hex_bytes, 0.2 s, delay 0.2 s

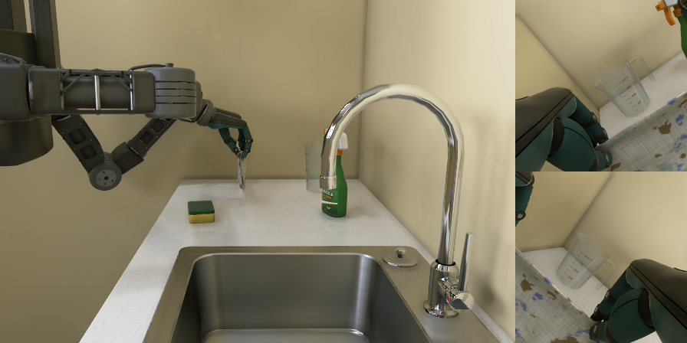R -46 237 1287, 32 95 4, 92 -32 25, 0, tips 15 40 125, 21 53 126, 4 51 126, -13 47 121. L -66 239 1465, 32 95 4, -95 32 -6, 0, tips 16 -42 123, 21 -56 125, 4 -53 124, -12 -50 122. Camera 381, 0 22 98, 100 0 0

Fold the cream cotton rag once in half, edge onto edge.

800800800800800800FFF800800800800800800800800800800800800800800800800800800FFF800800800800800800800800800800800800
